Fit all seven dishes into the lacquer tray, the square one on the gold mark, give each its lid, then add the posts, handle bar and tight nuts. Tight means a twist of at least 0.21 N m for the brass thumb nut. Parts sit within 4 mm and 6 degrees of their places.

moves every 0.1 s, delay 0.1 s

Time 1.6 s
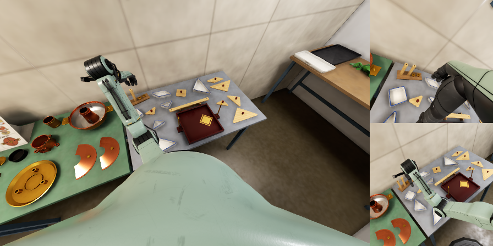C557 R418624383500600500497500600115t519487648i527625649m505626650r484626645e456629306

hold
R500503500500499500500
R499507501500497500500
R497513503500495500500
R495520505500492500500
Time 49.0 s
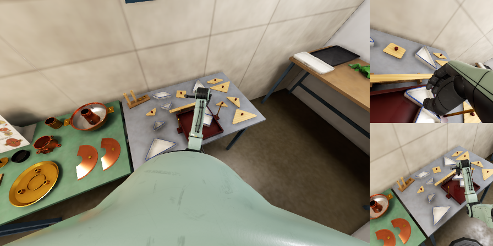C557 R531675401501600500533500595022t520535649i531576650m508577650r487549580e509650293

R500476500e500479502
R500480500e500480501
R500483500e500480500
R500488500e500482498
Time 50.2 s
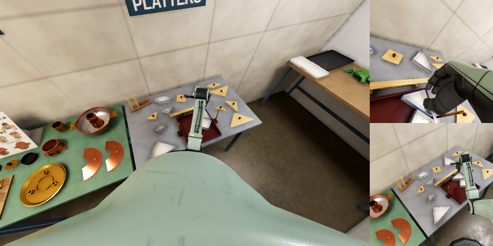C557 R531675401500600500534500594021t520536649i531576650m508576650r487549580e508649293

R476502499500509500500t500504499i500499499m500498499
R467503499500512500500t500508498i499496499m500496499r500500497
R460504500500514500500t500501500i499500500m501500500r500499500
R455505500500515500500t500503499i500498500m500499500r500500499
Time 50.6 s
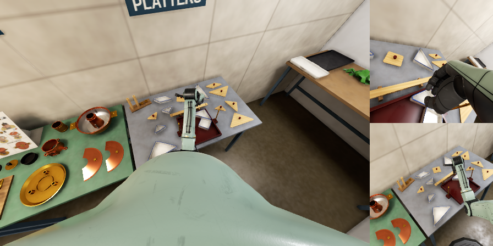C557 R518676400500600500549500587011t520543647i530573649m508572649r487549578e503650293

R453504500500516500500t500494501i501502501m500502501r500500502
R455505497499517500500
R457506494499517500500
R459507492500517500500
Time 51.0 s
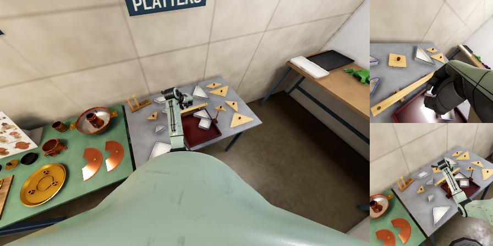C557 R498679399500600500569500572017t520538648i531574650m508574650r487548580e493649295

R460507491500516500500
R460508490499516500500t500500501
R461508490499517500500
R463508489500517501500
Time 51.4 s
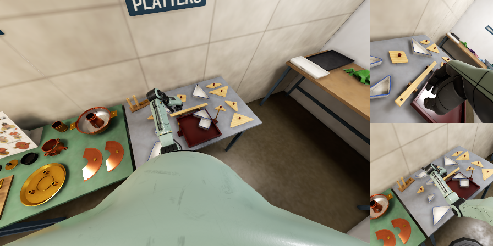C557 R482682395501600500583499555018t520537648i531574650m508574650r487548580e483646298

R465509488500516501500
R467510486499516500500
R468508485499517500500
R469508484499517501500
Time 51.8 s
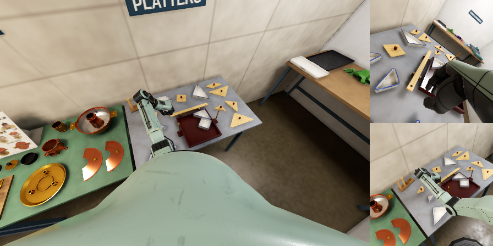C557 R466686390500600500595500532018t520538649i531574650m508574650r487548580e473641301

R469510484500516501500
R467512484500516500500
R467515484499516500500
R474522484499512501500
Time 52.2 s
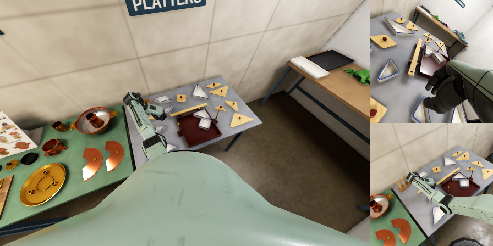C557 R451690383500600501600499507018t520538649i531574650m508574650r487548580e464635304

R482528485499508501500
R489527488
R494522491500501501500
R497516493
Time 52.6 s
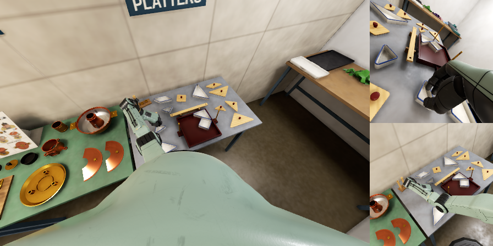C557 R442701376501600500600499494018t520538649i531574650m508574650r487548580e459631306

R498510495
hold
hold
R501500500
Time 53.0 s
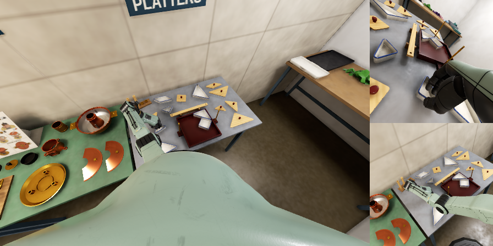C557 R441706374500600500600500493018t520538649i531574650m508574650r487548580e458632304

hold
hold
hold
R500504500
R501508500
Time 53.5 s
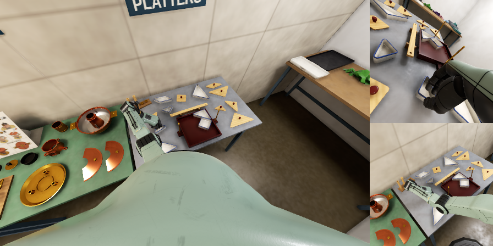C557 R441706374500600500600500493018t520538649i531574650m508574650r487548580e458632304

R501511500
R502512500
R501511500
R500510500
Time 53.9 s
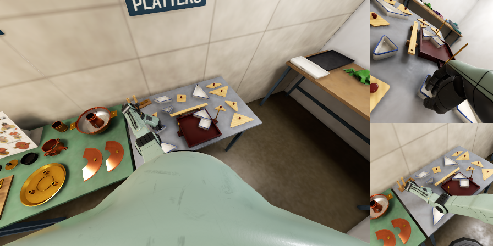C557 R442711374500600500600500494018t520538649i531574650m508574650r487548580e458631305

R500509500
R501508499
R501505500500501500500
hold
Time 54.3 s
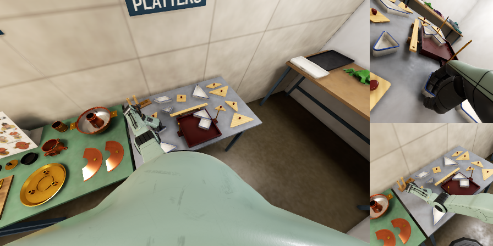C557 R442715374500600500600500494018t520538649i531574650m508574650r487548580e457629307

R501501500500500500500m500502501
Ri500501500
hold
hold
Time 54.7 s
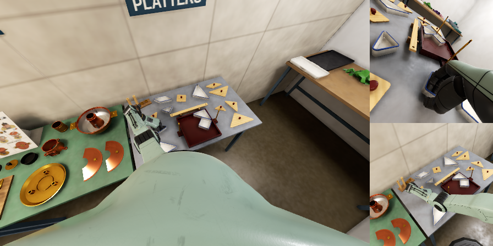C557 R442715374500600500600500493018t520538649i531575650m508574650r487548580e457629307

Rt500503500i500499500m500499500
Rt500506500i500495500m500495500
Rt500506500m500495500
Rt500506500i500495500m500495500
Rt500506500i500495500m500494500
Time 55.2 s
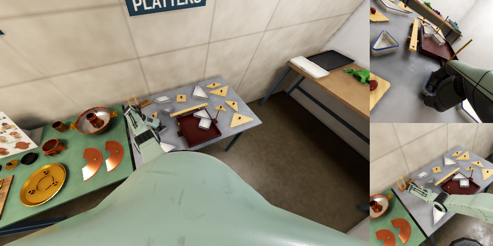C557 R442715374500600500600500493009t520542649i531571650m508570650r487548580e457629307

Rt500505500i500495500m500494500
Rt500505500i500494500m500494500
Rt500503499i500499500m500498499
Rt501516494i498494497m499493496r500500498
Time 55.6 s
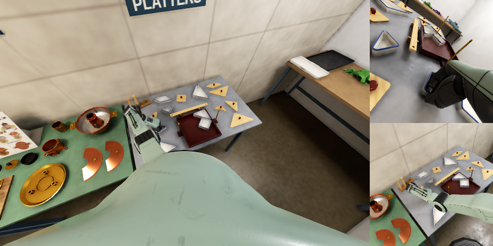C557 R442715374500600500600500493001t520546650i531566650m509566651r487548580e457629307

Rt503528487i497489494m498487492r500500496
Rt504536482i496484492m498483490
R500499500t504534483i497484493r500500496
R500495500r500500497
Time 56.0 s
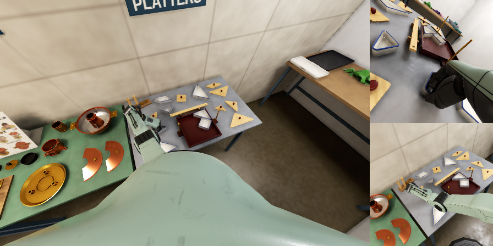C557 R442715374500600500600500493000t519549648i530565649m508565650r487548576e457629307

R500490500500499500500r500500497
R500482501t504533484r500501497
R501475502500498500500
R508470506500494500500r500501497
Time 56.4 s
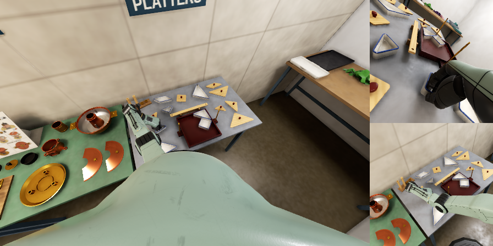C557 R442711374500600500600500494000t520549648i531565649m508566650r487549573e458631305

R517470510500490500500
R527478515500487500500r500501497
R535487518500484499500
R538492519500483499500
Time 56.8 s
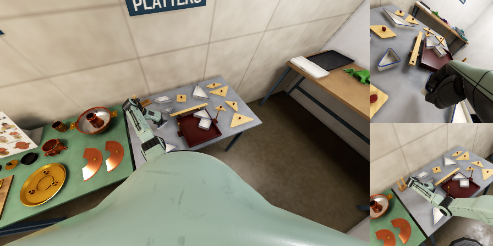C557 R449699379499600500600501508000t520549648i531565649m508565650r487550569e465638301

R537492519500483500500r500501499
R537492519500483500500
R537492518501483499500
R539494515501483499500
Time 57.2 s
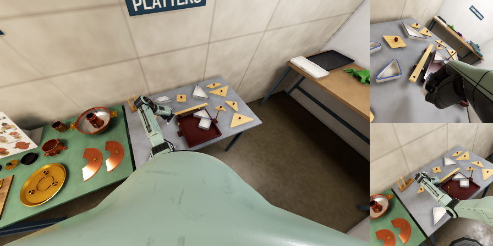C557 R465695387499600499594501533000t520549648i531565649m508565650r486551568e475644298

R541496509501483499500
R544496503502483499500
R546496498502484499500
R548498495502485498500
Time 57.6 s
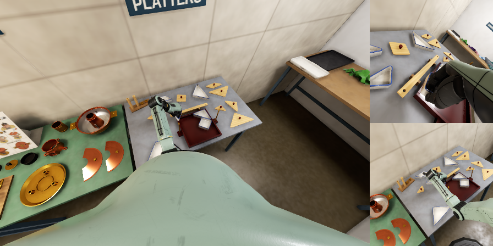C557 R484693391500600500582500557000t520549648i531565649m508565650r486551568e485650291

R548500492502486498500
R547501487502487498500
R546501482502488498500
R545501480502489498500
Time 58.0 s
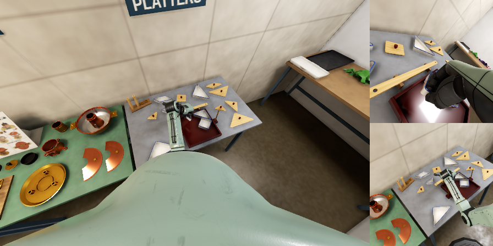C557 R505693388502600502568497574000t520549648i531565649m508565650r486551568e495656280

R545500480502489499500
R545500481502489499500
R545501482502490498500
R544502482502490498500
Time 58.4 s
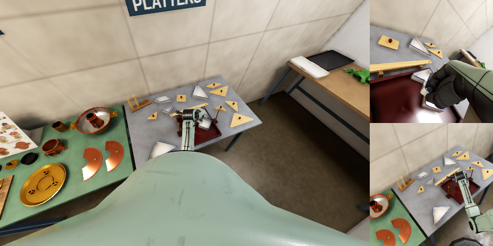C557 R525693380503600505554494584000t520549648i531565649m508565650r486551568e502659268

R543502482502489499500
R540507481503491499500
R536512481503494498500
R527516484502497498500
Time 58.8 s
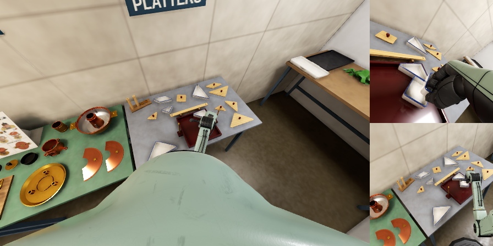C557 R544695373504600509540490591000t520549648i531565649m508565650r486551568e505661260

R519515488502500498500
R512512492
R507507495501500499500i495483493
R504503497
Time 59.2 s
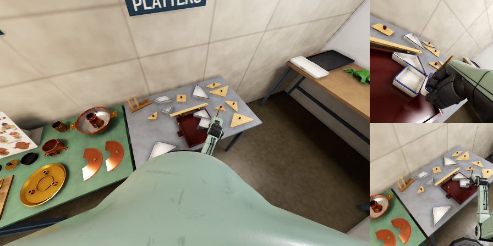C557 R554701367505599512537487592000t520549648i531565649m508565650r486551568e504661255

hold
hold
hold
R501503500502498500500
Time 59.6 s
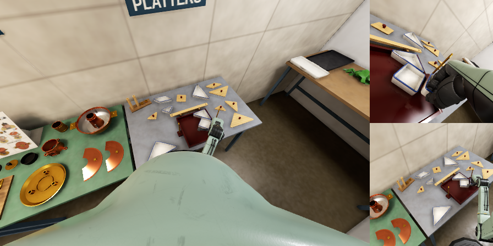C557 R555702366506599512537486592000t519550648i529566650m508565650r486551568e504661254

R502506499503495499500
R502508498502496499500
R500509499502498500500
R499509500
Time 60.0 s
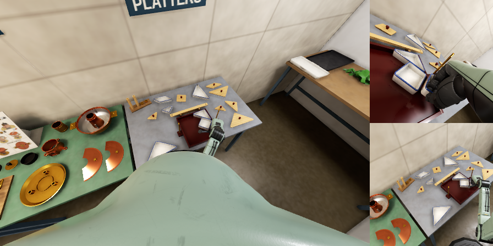C557 R555704366506599515533484593000t519550648i529566650m508565650r486551568e504661253

R500508500t504532485i498482492
R500508500
R499508501
R500508501
